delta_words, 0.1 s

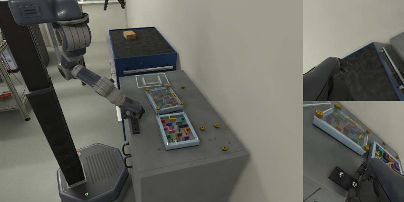R -86 635 707, 0 100 0, 98 0 20, 11, tips 18 28 106, 18 65 108, 6 43 74, -10 40 66, -21 39 59. L -233 260 1326, 0 100 0, -90 0 -45, 96, tips 15 12 123, 21 -106 124, 4 -106 125, -13 -107 122, -28 -104 102. Base. Camera 643, 0 60 80, 100 0 0

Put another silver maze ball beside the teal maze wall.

R down 1 near 1 tipaway 0 close 1t500502500i500498500m500500499r500500500l500500500 L right 0 tipaway 0 B500500500
